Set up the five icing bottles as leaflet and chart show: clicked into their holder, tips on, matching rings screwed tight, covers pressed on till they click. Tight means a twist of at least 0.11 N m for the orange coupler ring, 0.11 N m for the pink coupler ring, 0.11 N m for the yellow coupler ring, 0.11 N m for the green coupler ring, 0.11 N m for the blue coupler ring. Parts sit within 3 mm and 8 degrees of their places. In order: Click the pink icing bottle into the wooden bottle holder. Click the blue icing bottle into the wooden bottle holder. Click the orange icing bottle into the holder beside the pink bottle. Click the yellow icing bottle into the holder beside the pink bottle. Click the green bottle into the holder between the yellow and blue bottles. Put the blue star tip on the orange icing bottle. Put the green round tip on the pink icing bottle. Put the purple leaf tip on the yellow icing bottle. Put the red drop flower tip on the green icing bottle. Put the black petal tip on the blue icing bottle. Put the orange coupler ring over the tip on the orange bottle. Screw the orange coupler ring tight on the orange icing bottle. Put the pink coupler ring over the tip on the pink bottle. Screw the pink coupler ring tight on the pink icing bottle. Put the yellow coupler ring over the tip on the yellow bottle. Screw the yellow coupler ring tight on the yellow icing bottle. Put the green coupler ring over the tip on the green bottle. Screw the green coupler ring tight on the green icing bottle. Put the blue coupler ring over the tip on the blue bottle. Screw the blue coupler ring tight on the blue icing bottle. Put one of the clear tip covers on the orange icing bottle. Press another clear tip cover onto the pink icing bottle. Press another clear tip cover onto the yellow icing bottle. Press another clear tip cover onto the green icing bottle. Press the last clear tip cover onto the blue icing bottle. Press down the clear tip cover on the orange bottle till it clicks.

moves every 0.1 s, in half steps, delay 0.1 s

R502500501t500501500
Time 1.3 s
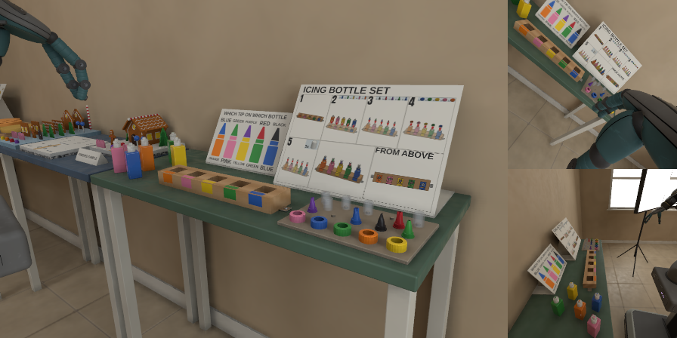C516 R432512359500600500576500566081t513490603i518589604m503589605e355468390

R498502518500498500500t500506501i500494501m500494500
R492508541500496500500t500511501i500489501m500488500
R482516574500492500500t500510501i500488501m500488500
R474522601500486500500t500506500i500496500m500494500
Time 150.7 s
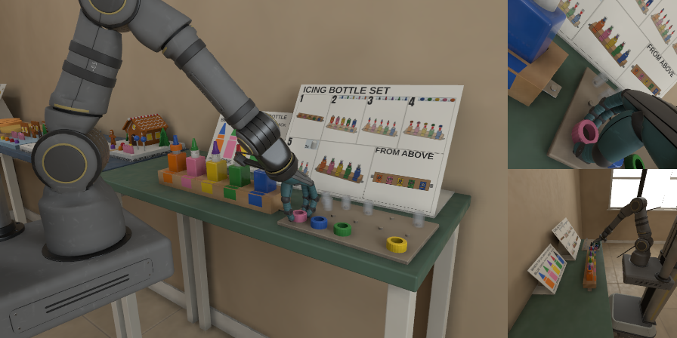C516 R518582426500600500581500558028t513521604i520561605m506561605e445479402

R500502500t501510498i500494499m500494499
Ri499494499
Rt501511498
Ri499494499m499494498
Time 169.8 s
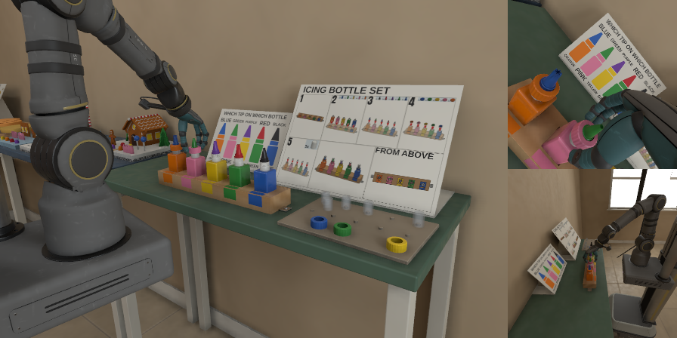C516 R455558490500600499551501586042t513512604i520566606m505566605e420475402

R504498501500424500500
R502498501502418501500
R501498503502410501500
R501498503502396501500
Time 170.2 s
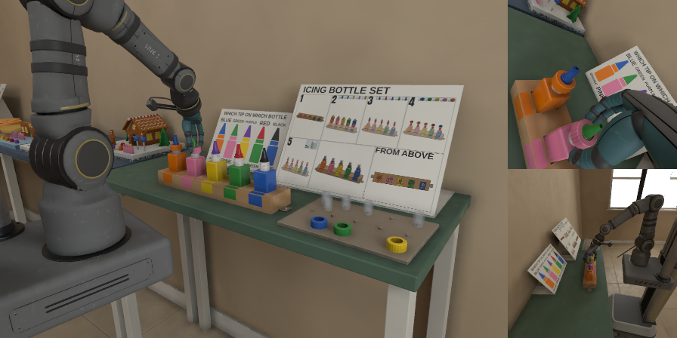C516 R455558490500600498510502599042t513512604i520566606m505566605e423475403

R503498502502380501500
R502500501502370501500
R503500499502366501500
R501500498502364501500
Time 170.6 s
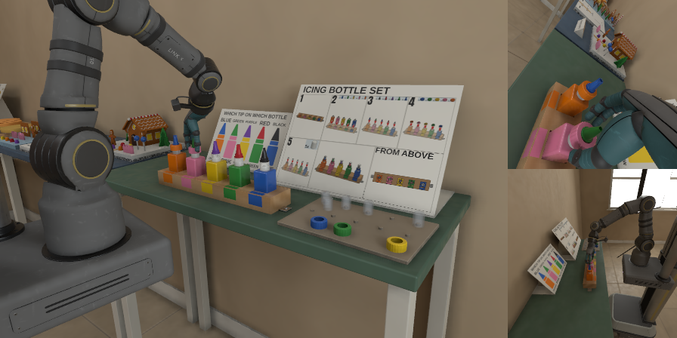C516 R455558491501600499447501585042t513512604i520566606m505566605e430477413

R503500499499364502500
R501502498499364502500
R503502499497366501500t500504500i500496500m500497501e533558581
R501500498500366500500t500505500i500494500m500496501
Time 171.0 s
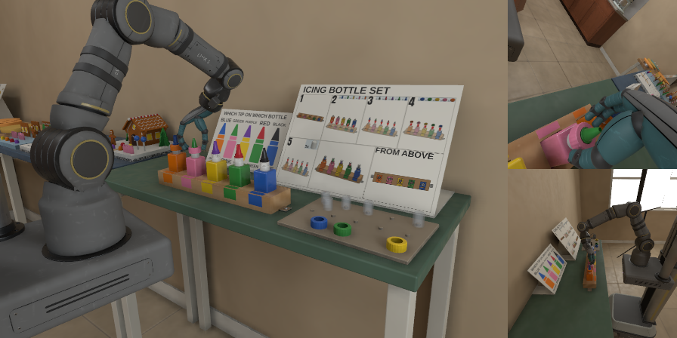C516 R455558491500600500402500520042t513512604i520566606m505566605e441485427

R500500500500372500500t500505500i500494500m500495500
R500500500500390500500t500504500i500494500m500494500
R502502501498416499500t500504500i500494500m500494500
R501502498498450499500t500504500i500494500m500495500
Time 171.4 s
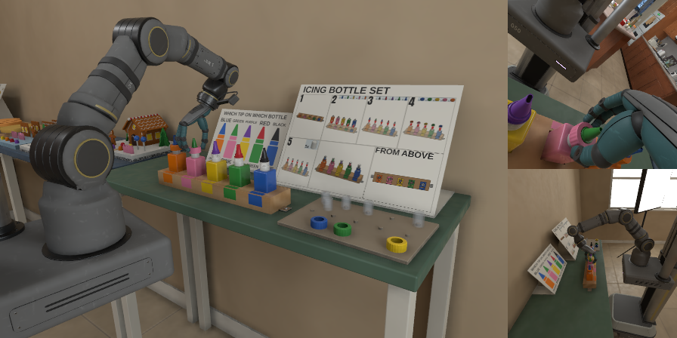C516 R455558491500600501415500447031t513517604i520560606m505561605e443494438

R501504498t499501500i499497500m500499500
R501506498t500507498i499495498m500497498
R503506499500506500500t500514497i499493498m500495498
R502506501500524500500t501517496i499492497m500493497
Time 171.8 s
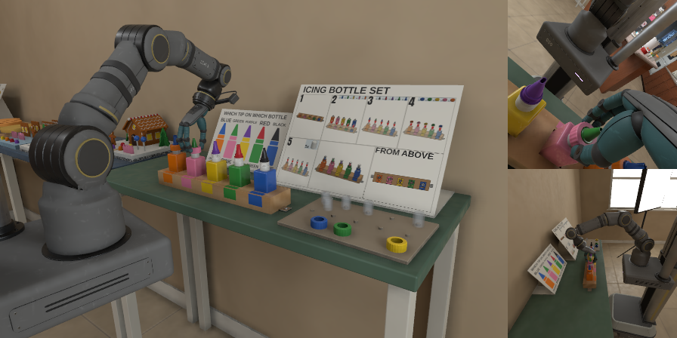C516 R455558491500600500429500430029t513517605i520557606m505558606e443496441

R503504499500550500500
R501504498501584498500t501516496i498491498m500493498
R501504498501610498500
R501502498500626500500
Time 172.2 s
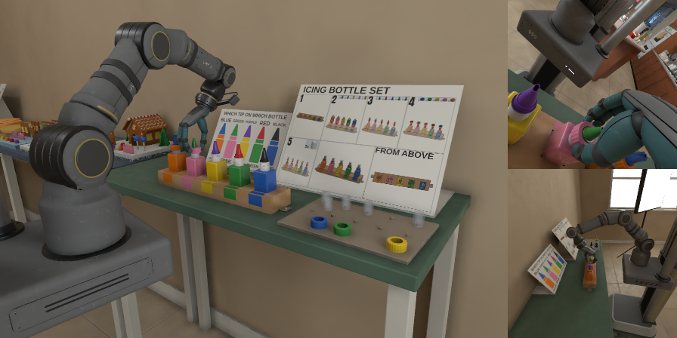C516 R455559491500600500414500448026t513519604i520557605m505558605e444494438

R503502499502632501500
R503502499502634501500
R503502499500634500500
R503502499499634502500
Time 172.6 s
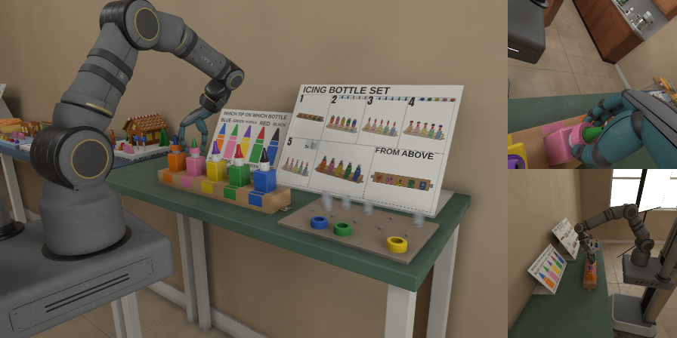C516 R455559491501600500402501520026t512519604i520557605m505558605e441485427

R503504499499634502500
R503504499502634501500
R504504498500630500500
R504502498500620500500
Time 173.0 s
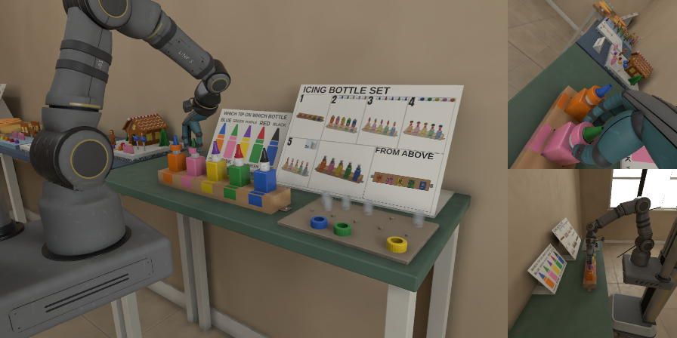C516 R455559491500600499444501583026t512519604i520557605m505558605e432477414

R503504495500610500500
R503504495500598500500
R502504497503586499500
R501504498503576499500t503515496m499491497
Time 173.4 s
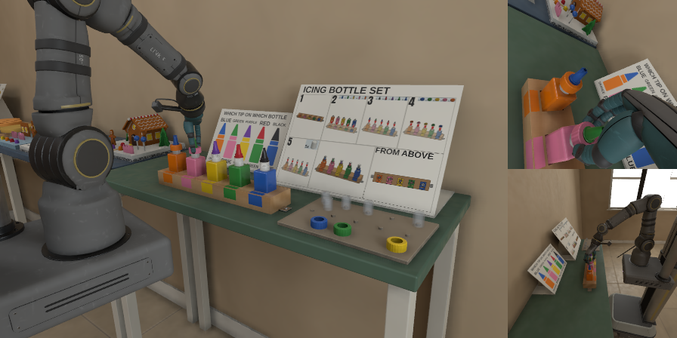C516 R455559491500600499507501600026t512519604i520557606m505558605e424475404

R501504498502568501500
R501504498500568500500
R501504498500574500500
R501504498500580500500
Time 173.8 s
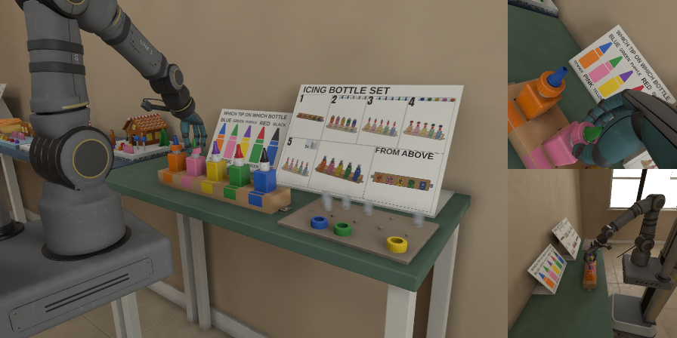C516 R455559491500600499547501588026t513520604i520557606m505558605e421474402

R504504498500588500500
R504504498500604500500
R504504498501618498500
R503504499501628498500
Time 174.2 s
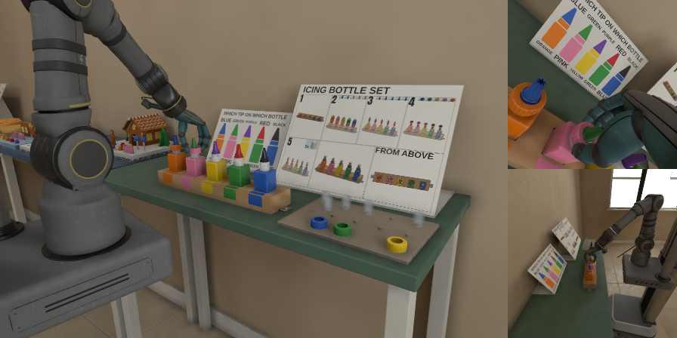C516 R455559491499600499583501555026t513519604i520557606m505558605e422475407

R501504498501632498500m500493498
R501504498500634500500e532540600
R501504498500634500500
R501504498498632499500
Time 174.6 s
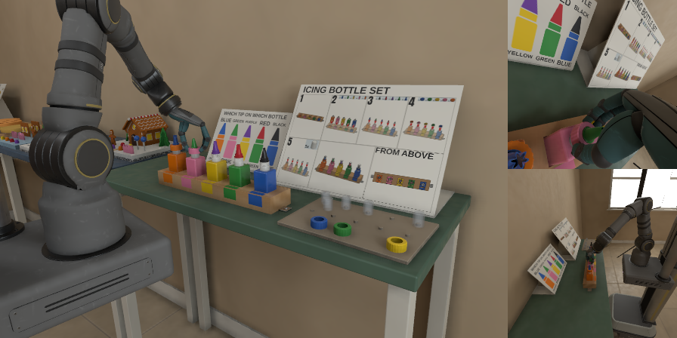C516 R455559491500600500598500483026t514519604i520557606m505558605e429479421

R499504497498626499500
R499504497498606499500
R501502498500580500500t501510498i500494499m500495499
R501502498500546500500t500502500i500499500m500499500
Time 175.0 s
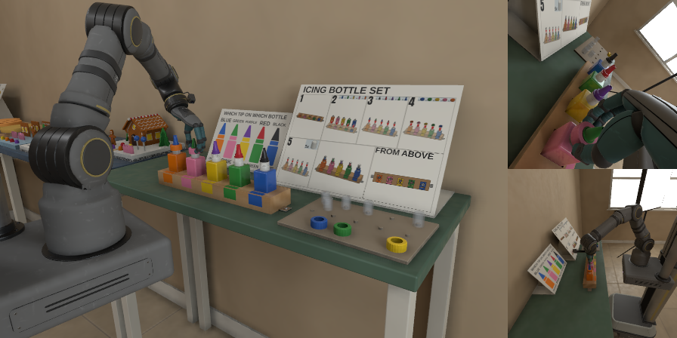C516 R455559491500600500561500421026t513519604i520557606m505558605e432488436

R501500498t500499500i500501500m500501500
Rt500499500i499501500m500501500
Rt500498500i499502500m500502500
Rt500498500i500503500m500502500
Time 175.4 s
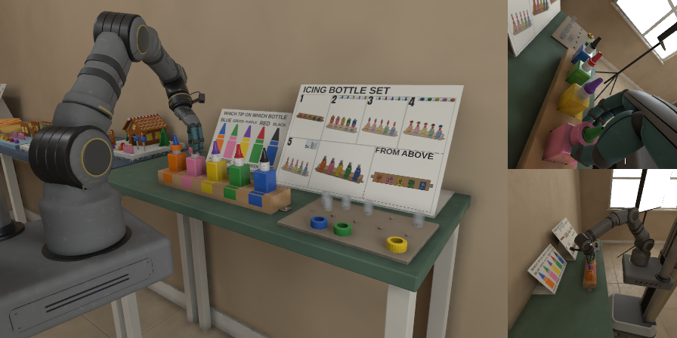C516 R455559491500600500545500411029t513517604i520558606m505559605e434490438

Rt500493500i500509500m500506500
Rt500495500m500506500
Rt500497500i500505499
hold
